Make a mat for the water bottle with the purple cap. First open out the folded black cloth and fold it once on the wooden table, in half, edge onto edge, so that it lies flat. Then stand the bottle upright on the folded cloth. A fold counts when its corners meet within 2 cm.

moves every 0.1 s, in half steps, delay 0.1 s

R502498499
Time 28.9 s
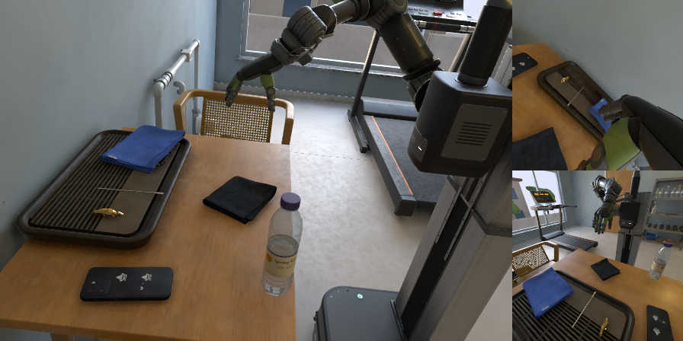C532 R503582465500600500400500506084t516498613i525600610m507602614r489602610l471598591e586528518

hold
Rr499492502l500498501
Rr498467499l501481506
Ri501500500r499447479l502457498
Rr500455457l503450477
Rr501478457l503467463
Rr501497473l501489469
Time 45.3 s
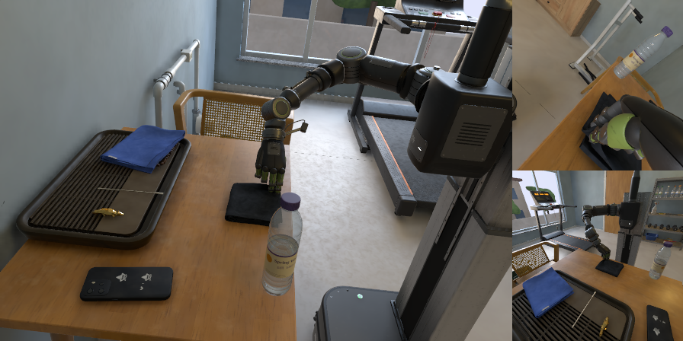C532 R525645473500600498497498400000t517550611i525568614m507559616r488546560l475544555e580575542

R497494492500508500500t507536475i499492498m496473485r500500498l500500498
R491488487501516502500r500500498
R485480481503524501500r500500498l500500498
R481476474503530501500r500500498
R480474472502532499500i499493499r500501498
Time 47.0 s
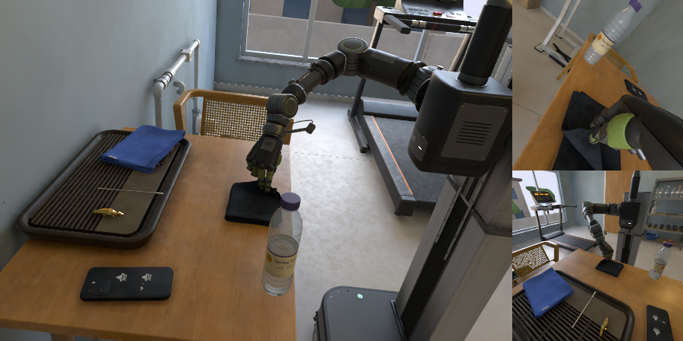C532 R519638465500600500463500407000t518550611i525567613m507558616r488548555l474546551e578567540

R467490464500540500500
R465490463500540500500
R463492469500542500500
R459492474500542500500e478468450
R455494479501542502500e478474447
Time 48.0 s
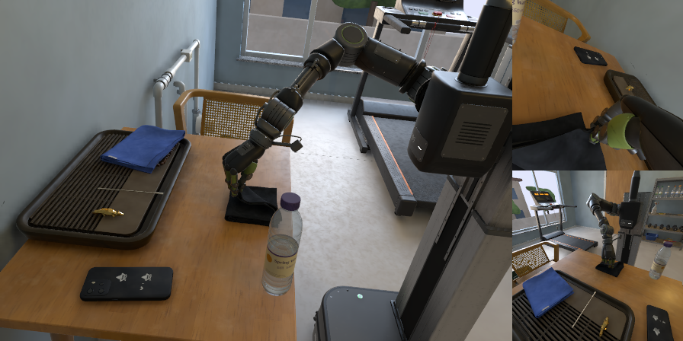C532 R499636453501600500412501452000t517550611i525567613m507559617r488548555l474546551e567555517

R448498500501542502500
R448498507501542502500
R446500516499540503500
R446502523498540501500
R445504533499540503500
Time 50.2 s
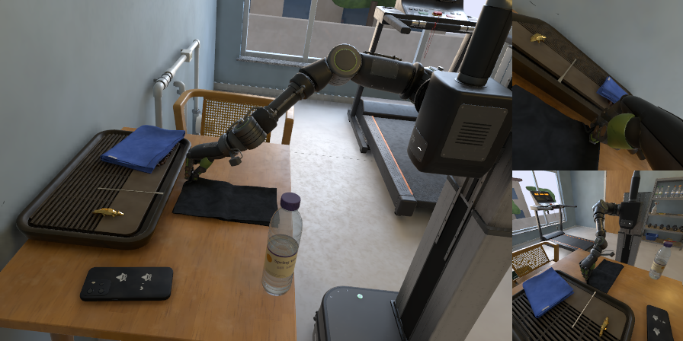C532 R469644476480598501406480527000t517550611i525567613m507559617r488547556l474545552e562565502

Rt498479502m499510498
Rr500500502l500500503
Rt500494500m500502499r500500503l500500502
Rt500499500r500500503
Rt500501500m500499500
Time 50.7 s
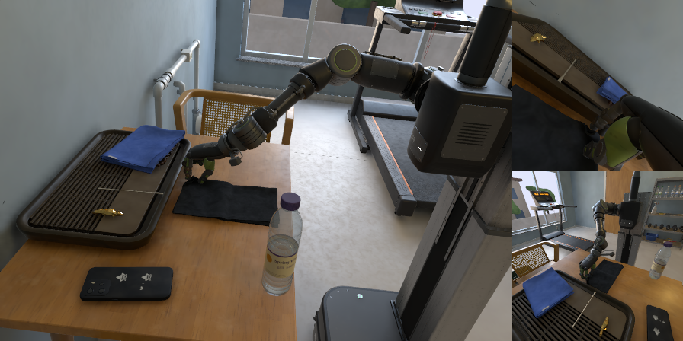C532 R469644476480598501406480527022t516530613i525566613m507570614r488546562l474544558e562565502

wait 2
R502482499t500495501i500509501m500506501
R502464499500498500500t500494501i500510501m500507501
R507450496500494500500t500494500
R516450492502490499500
R528462484502478499500i500502500
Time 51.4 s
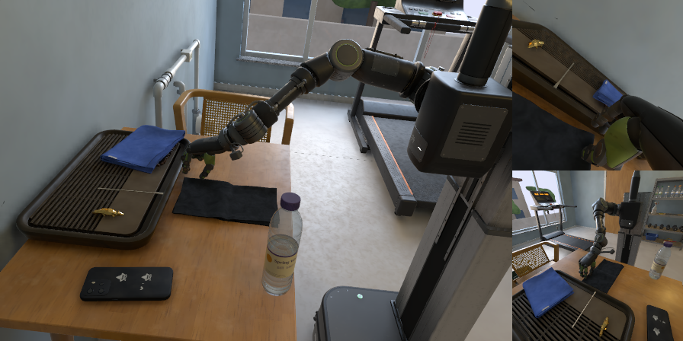C532 R469639476480598501406480526033t516525614i525574614m507575615r488546563l474544558e563561503

R538476478502468496500
R548488474504460495500e517468537
R549490473504458495500
R550490475502458496500
R549490473502458496500
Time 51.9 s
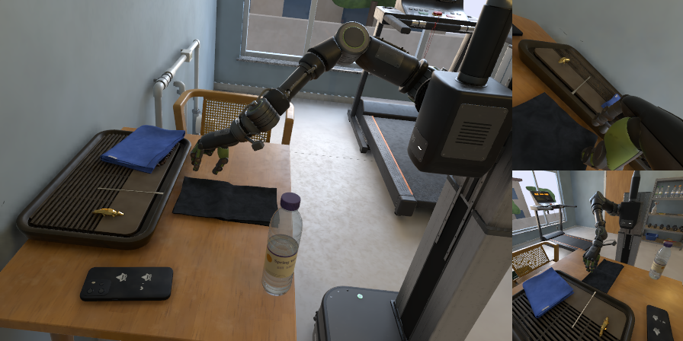C532 R477633472482598499402482503036t516524613i525576614m507576615r488546563l474544558e566552511

R549490473504460495500
R549490473504460495500
R549490473504460495500
R551492472502458496500
R550494470502458496500e516452454
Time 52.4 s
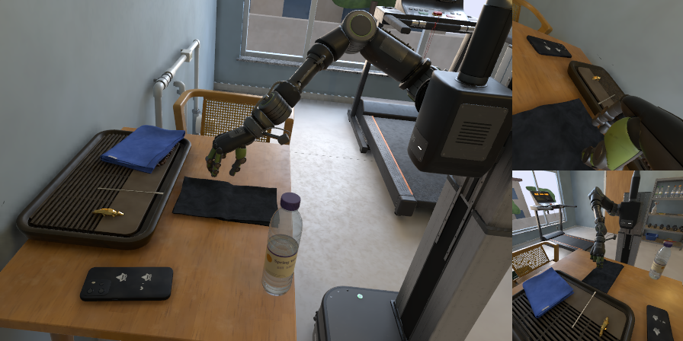C532 R490631465486599496407486465036t516524613i525576614m507576615r488546563l474544558e571545515

R545496471505460497500
R540498474505460497500
R540504474504460495500
R540508474504460495500
R539508475504460495500
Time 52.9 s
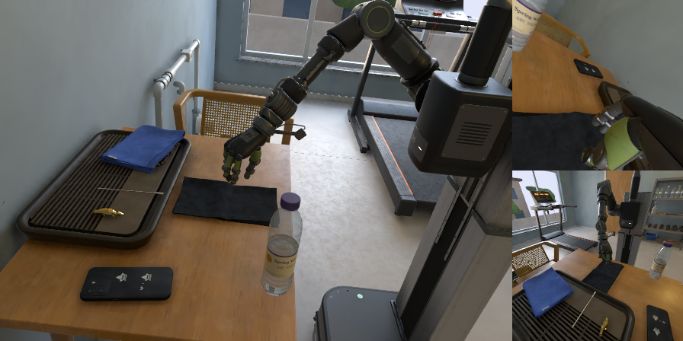C532 R501631458491599495425490435036t516524613i525576614m507576615r488546563l474544558e574535499

R538508473502460496500
R539508472504458495500
R539508472504458495500e496508486
R538508473505458497500e494508494
R537508472502460496500e492510495
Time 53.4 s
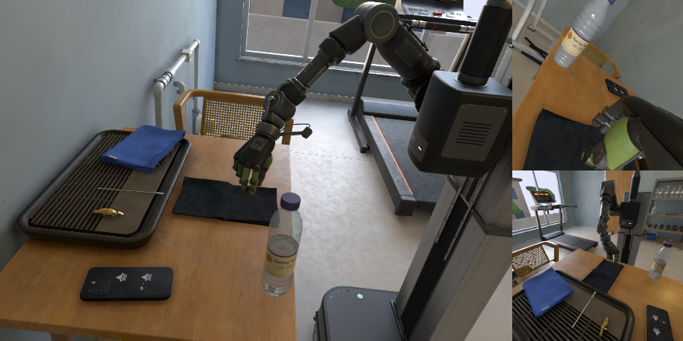C532 R511633452496600496452494413036t516524613i525576614m507576615r488546563l474544558e574535493

R538508473502462496500e494510487
R533506477502466496500e496508483
R524504482503474498500e497506488
R514502489502484499500e497504492
R507500496
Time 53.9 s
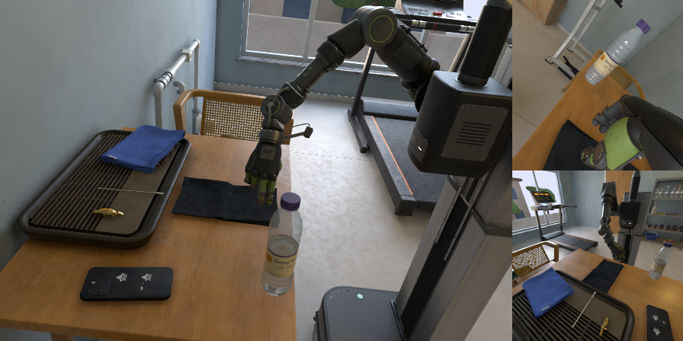C532 R519635446499600498480498402036t516524613i525576614m507576615r488546563l474544558e573537490

hold
hold
hold
R510512494500502500500
R519528485
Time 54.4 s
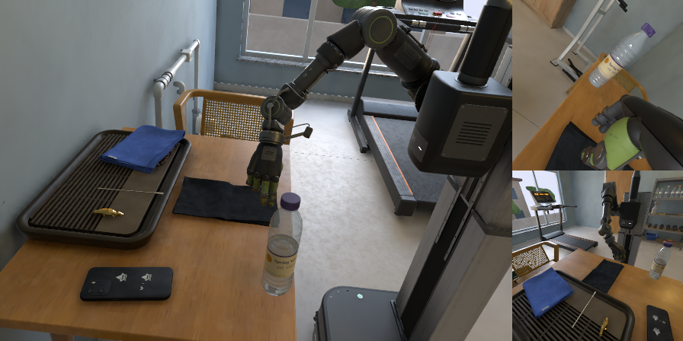C532 R519635446500600498483498401036t516524613i525576614m507576615r488546563l474544558e573537490

R524542482500502500500
R521546484500502500500
R513540491
R507528496
R502512499
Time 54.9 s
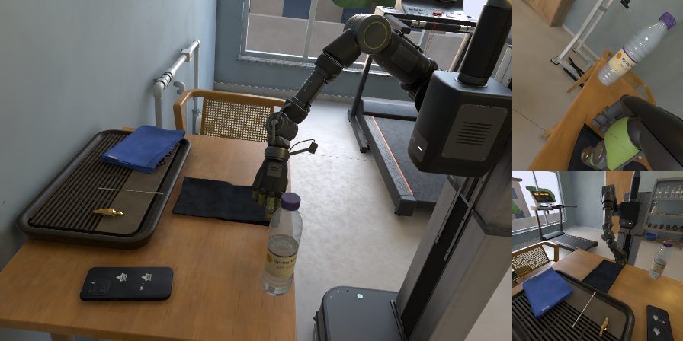C532 R524645443500600498481498402036t516524613i525576614m507576615r488546563l474544558e570541490

hold
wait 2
R502500499
R502502499
R502504499
R502504499
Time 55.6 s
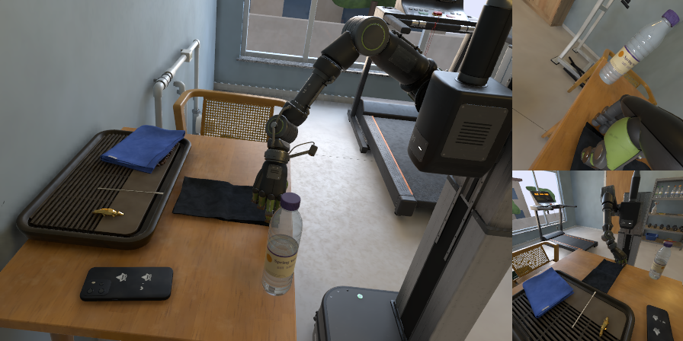C532 R524646443500600498482498402036t516524613i525576614m507576615r488546563l474544558e570542491

R502504499
R502504499
R500504500
R500504500
R502504499
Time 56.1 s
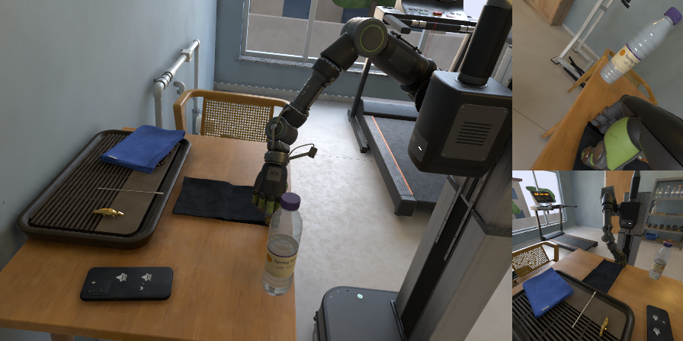C532 R524647443500600498481498402036t516524613i525576614m507576615r488546563l474544558e569543491

R502498499
hold
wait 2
Rt500500501
hold
Rt500502501i500498500m500497500
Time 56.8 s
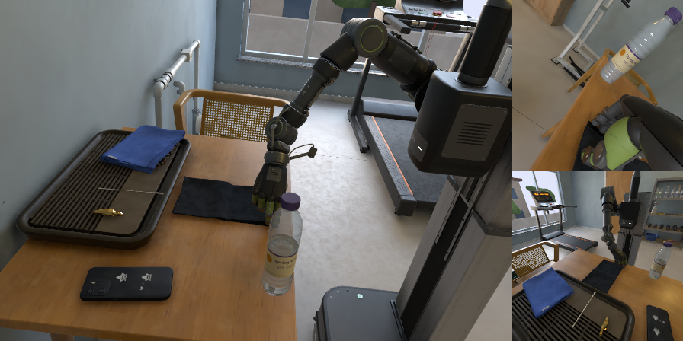C532 R524647443500600498481498402036t516524613i525576614m507576615r488546563l474544558e569543490

Rt500506500i500495500m500494500
Rt500507500i500495500
Rt500508500i500495500m500494500
Rt500507499i500495499m500494499
Rt500507499i500495499m500494499
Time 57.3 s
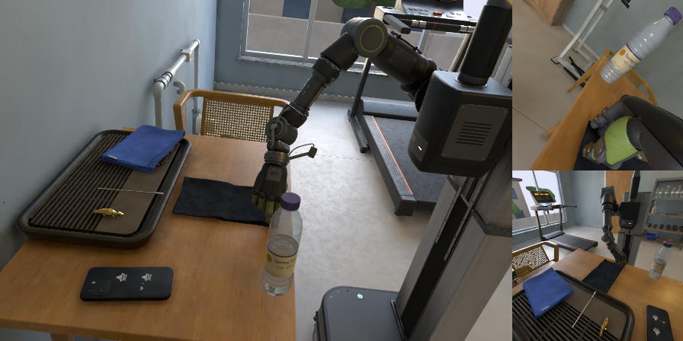C532 R524647443500600498481498402023t516531614i525570614m507569615r488546563l474544558e569543490

Rt500507500m500494500
Rt500505500i500501501
Rt500506500m500495500
Rt500507499m500494499
Rt501507499i500499500m500494500
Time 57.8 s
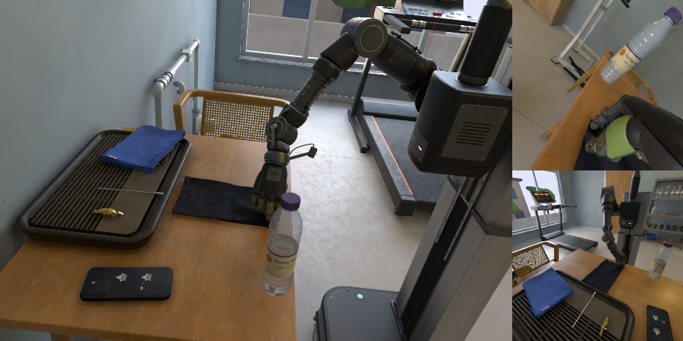C532 R524647443500600498481498402010t516538614i525568613m507561615r488546563l474544558e569543490

Rt501506499m500495500
Ri500498500m500495500
Rt500506498i500498499m500493499
Ri500497499m500493499
Rt500502500i500498500m500497499
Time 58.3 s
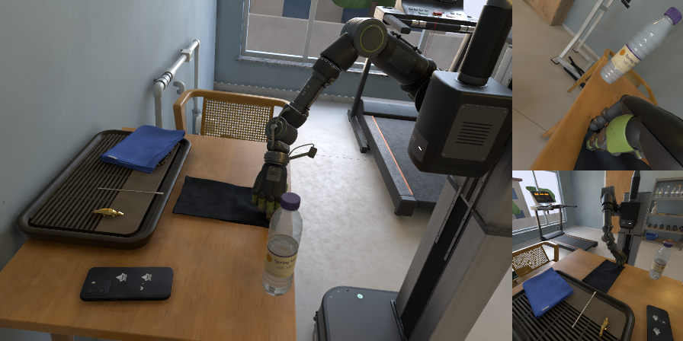C532 R524647443500600498482498402004t516541614i525565613m507557616r488546563l474544558e569543491

Ri500502501
Ri500501500
Ri500497499
R502500499i500495499
Ri500495499
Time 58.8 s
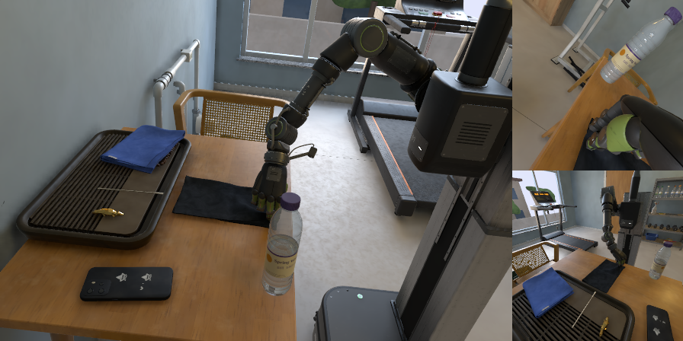C532 R524647443500600498481498402002t516541614i525561612m508557616r488546563l474544558e569543491

Ri501496499
Ri501496499
Ri500496499
Ri500495498
Rt501508497i499497499m499494497
Rt503524490i497491496m498486493r500500498l500500498
Rt506538480i496486494m497480489
Rt508542475i496482492m497477487r500500498
Rr500500498l501500498
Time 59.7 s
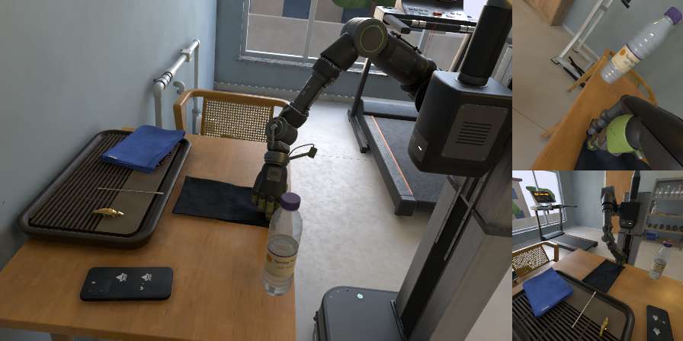C532 R524647443500600498482498402000t514542613i525556611m505556615r488546562l474544557e569543491

Rt509541475r500500498
R496492500500502500500i497483492r500500498l500500498
R489484502r500500498l500500498
R481474503503504501500r500500498
R474468505504504500500r500500498l500500498
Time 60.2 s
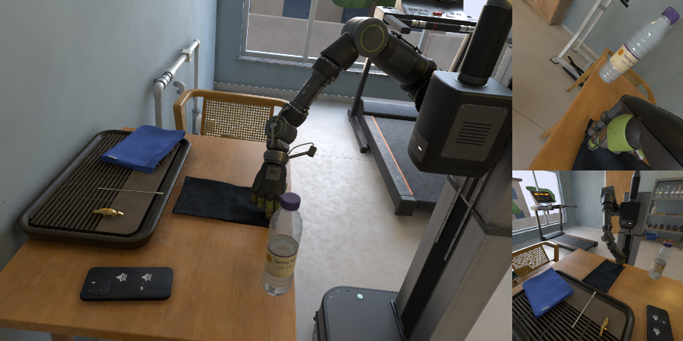C532 R523646443500600498481498402000t515543613i525554610m507556616r488546559l475544554e569543490

R474470505r500500498
R481474503502502499500r500500498l500500498
R489486502
Rr500501499l500501499
hold
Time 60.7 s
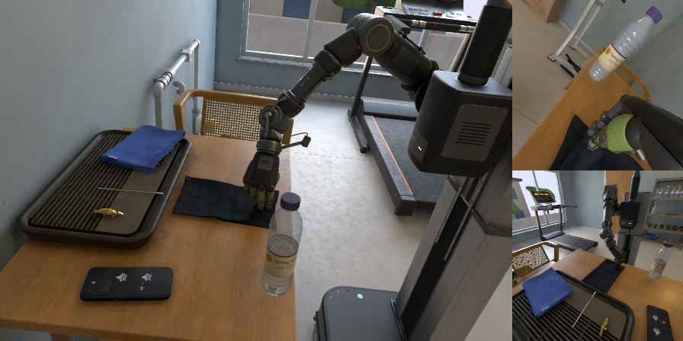C532 R517640444500600500478500402000t515543613i525553610m507556616r488546556l475544552e571541487

Rr500501499
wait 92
R491496508501504502500
R480492517501510502500
R462488534500516500500
R452486547500520500500
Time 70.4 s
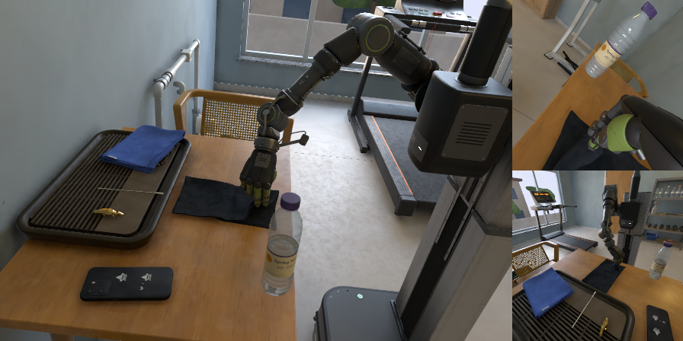C532 R515640446500600500476500403000t514542613i525553610m507556616r488548555l474545551e571541487

R446484556500524500500
R450484558501526502500
R458486565501528502500e497498528
R470490572501532502500
R479492578500534500500
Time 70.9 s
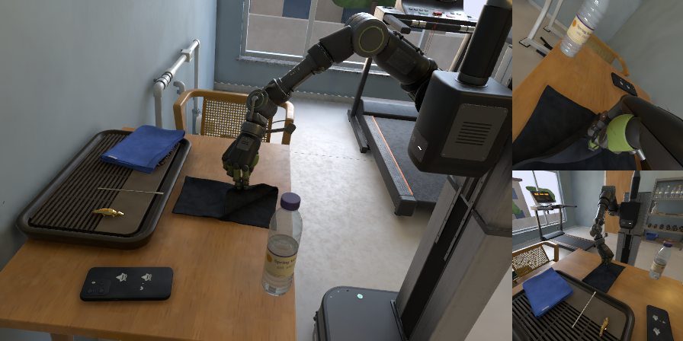C532 R502636461500600500454500411000t514543613i525553610m507556616r488548555l474545551e570542491

R486494578500534500500
R498494578501534502500
R509496577501534502500
R522498579501534502500i496486493
R530500576500534500500e525474550
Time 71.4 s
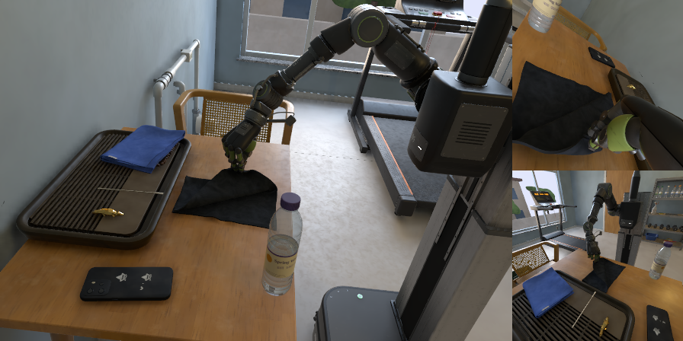C532 R500635481499600500430500428000t514543613i525553610m507556616r488548555l474545551e572538499

R540504570500536500500i496486493e531476559
R545508564500534500500e533478567
R556514554500532500500e538486582
R561520547502526499500e547504610
R561528532501520497500e559538640
